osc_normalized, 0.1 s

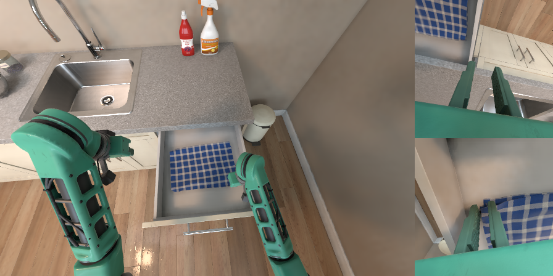R 378 -162 44, -5 -1 -100, -14 99 0, 16. L 472 242 299, 26 0 -97, 1 100 0, 30. Base. Head -6 63. Camera 263 -6 768, 45 -4 -89, -10 -100 0

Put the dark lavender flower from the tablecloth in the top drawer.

[0.047, 0.013, 0.003, 0.000, 0.000, 0.000, 0.70, 0.000, 0.000, 0.000, 0.000, 0.000, 0.000, 0.42, 0.000, 0.000, 0.000, 0.000, 0.000]
